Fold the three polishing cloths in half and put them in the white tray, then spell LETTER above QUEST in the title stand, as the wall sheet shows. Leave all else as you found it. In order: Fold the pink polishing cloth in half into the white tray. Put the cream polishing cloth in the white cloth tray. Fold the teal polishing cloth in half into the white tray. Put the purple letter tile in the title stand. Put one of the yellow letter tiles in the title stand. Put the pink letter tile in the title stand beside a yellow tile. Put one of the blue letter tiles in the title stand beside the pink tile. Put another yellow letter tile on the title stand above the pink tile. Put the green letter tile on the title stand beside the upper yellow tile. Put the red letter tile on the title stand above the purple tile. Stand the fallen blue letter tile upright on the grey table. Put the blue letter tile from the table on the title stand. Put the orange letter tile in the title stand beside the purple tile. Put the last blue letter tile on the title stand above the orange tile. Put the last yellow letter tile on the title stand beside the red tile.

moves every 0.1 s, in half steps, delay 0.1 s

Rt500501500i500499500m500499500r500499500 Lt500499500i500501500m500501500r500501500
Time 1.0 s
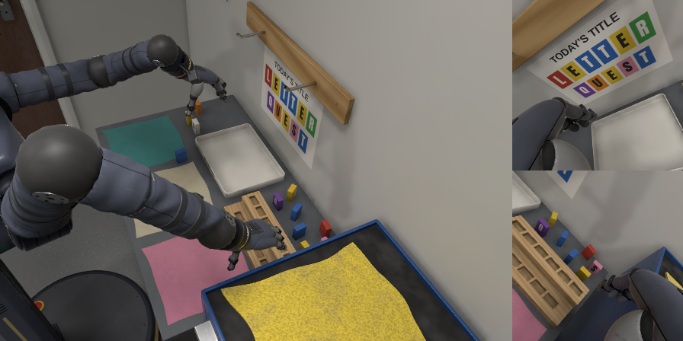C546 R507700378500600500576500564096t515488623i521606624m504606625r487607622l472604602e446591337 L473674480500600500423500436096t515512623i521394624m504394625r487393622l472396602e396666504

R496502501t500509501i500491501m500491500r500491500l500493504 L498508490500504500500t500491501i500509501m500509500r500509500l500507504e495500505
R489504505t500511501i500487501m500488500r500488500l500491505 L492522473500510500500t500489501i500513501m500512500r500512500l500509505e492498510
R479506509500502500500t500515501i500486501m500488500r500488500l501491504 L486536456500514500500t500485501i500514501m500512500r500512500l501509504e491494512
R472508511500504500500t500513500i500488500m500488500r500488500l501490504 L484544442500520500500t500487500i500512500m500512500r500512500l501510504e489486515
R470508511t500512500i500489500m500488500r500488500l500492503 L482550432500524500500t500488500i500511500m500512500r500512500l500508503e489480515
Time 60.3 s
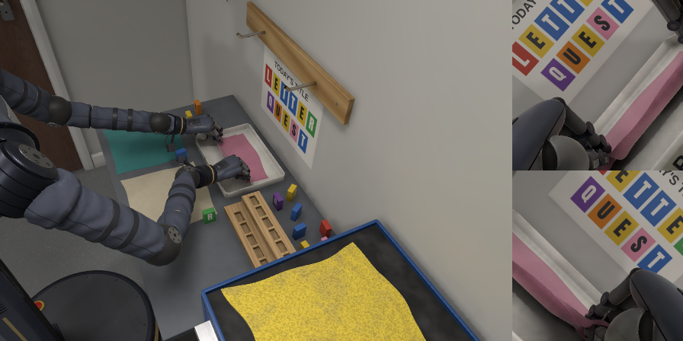C546 R498745481550582526564444553000t516541623i522553626m503547625r487547622l473549609e455695378 L475745524551582526417555492000t514455624i522447627m502449626r488453622l472451609e355698496

R495496495t499480501i499519499m500521500r500525500l499522501 L494498499t502523500i500482499m502479500r499472502l500478501
R495498495t500475502i500519500m500524501r500520500l501521499 L494498499t504528501i503480500m502480500r500482499l502479499
R493496497t500477502i500518499m502516500r501512499e503496497 L493496497t501525501i501483499m502485500r501491498
R491488496t500491501i500507500m501508500r501505499l501507499e507494494 L491488496499500502500t500510500i500493499m501494500r501496498l501493499
R486478493498500500500 L486478493
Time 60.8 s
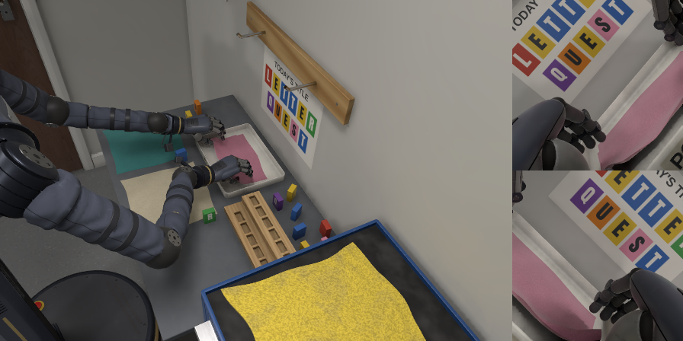C546 R496744480550582526564444553037t515521624i521572626m503572625r487573622l472574609e456695376 L473745523551582526417555492037t515479624i521427626m504427626r487429622l472426610e352698496

R478468487497500505500t500501500r500501500 L479466490499500504500
R472458484497500507500 L473458488496500507500e467478543
R472456484496500509500 L472454486494500510500e470468548
R472458484494500512500 L474456486494500512500e476466545
R474458484493500514500 L474454486493500514500
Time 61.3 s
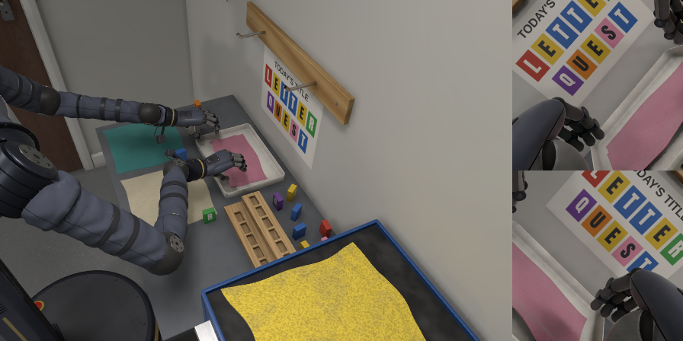C546 R490735476546585524566448554040t515519625i521574626m504574625r487575622l472577609e458694371 L467735520547585524414550490041t515481624i521425625m504425625r487425621l472423609e345693505

R471458482492500516500 L472456484492500516500
R471456482490500517500 L472456484490500517500
R472454484490500517500e516484500 L472456484490500517500
R472456486492500516500e517484504 L472456484492502516500
R474458487492500516500e514486505 L474458484492502516500
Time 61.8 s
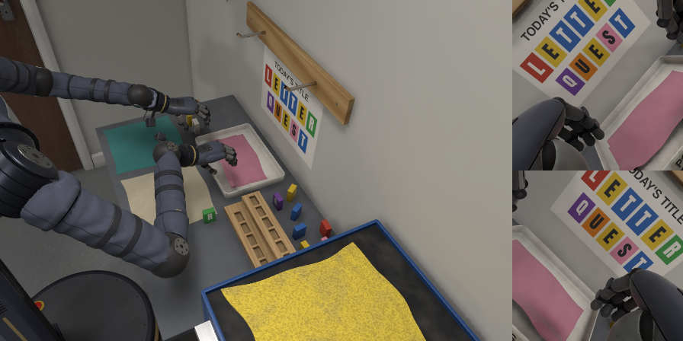C546 R481723471533593517573463558040t515519625i521574626m504574625r487575622l472577609e462691368 L459723516534593517408536486041t515481624i521425625m504425625r487425621l472423609e340683515

R479468489493500514500 L479468489493500514500
R486478493494500510500 L486478493494500512500
R493490496 L493490496
hold
R500500500
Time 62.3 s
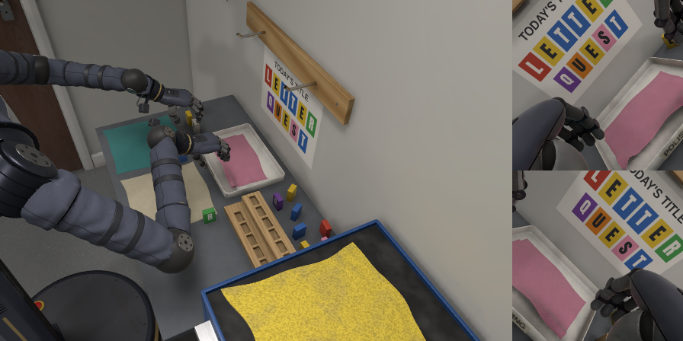C546 R476716468523597512576474559040t515519625i521574626m504574625r487575622l472577609e464688369 L453716513523597512404525485041t515481624i521425625m504425625r487425621l472423609e340677520

L500498500
R498500499t500497500i500504500m500504500r500504500l500504500 L500498498t500504500i500496500m500496500r500495500l500496500
R489500490499498504500t500488500i500512500m500512500r500512500l500512500 L491500488499500502500t500513500i500487500m500487500r500487500l500487500
R480502478496498507500t500482500i500518500m500518500r500517500l500517498 L482504475496500507500t500518500i500482500m500482500r500483500l501486499
R469504466493496512500m500515500r500515500 L471506464494500512500r500486500
R461506456491494514500 L465506455493500516500l500494498
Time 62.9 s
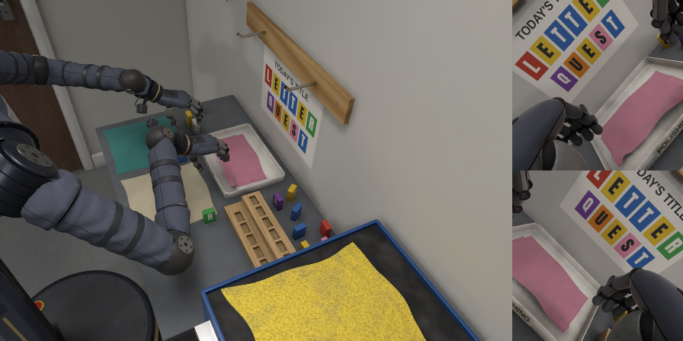C546 R473716466520597511576478561061t515509625i521585626m504585625r487586622l472589609e464689368 L451716510521597510404522485063t515492624i521414625m504414626r487414622l472411609e339677520

R460510452491494514500r500503500e502498467 L462508451492500516500
R460512454492494516500e502496467 L463508449492500516500
R462514453491494514500e498498466 L464512453493500516500
R462518453493494512500e496500464 L465516457493500514500
R461524458494494512500e494502464 L464524461494500510500e489506496
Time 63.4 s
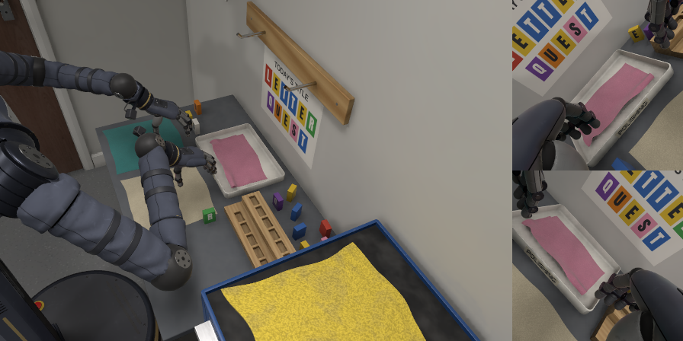C546 R462719453506600503575493566078t515501625i521593626m504593625r487594622l472594607e464688358 L441719497506600503402507484078t515500624i521407625m504407625r487406622l472405607e338678519

R462528462496494507500e490502465 L465530463496500507500e485508495
R463536465497494505500 L465536465
R466540469499494502500 L468540468
R472534476 L478534474
R480522484500498500500 L485522481
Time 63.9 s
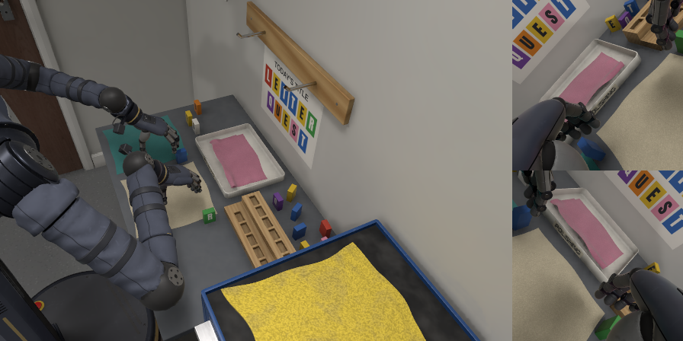C546 R452728442500600500571500570078t515501625i521593626m504593625r487594622l472594607e461689348 L431728486501600500401501483078t515500624i521407625m504407625r487406622l472405607e333682517

R488512493 L493512489
hold
hold
hold
R500512500 L500510498
